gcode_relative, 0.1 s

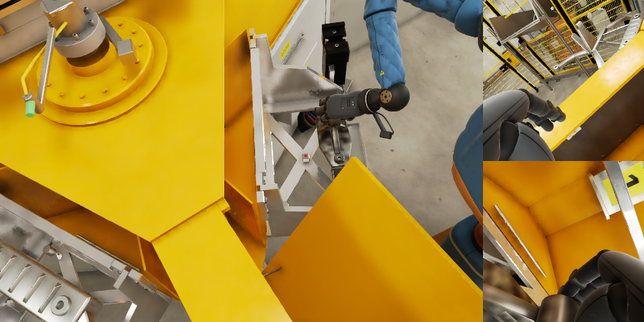R 282 -456 1189, -5 -45 -89, 89 -43 16, 21, tips 16 29 122, 25 62 124, 6 71 124, -14 61 121. L 419 196 1752, 0 0 -100, -100 0 0, 96, tips 17 13 122, 29 -106 124, 6 -107 125, -18 -107 121. Camera 692 152 2198, -10 -51 -85, -90 41 -14

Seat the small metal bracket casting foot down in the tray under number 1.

T1 G91 G1 X-11.0 Y3.0 Z-10.5 A-0.2 B0.0 C-0.4 S5.9
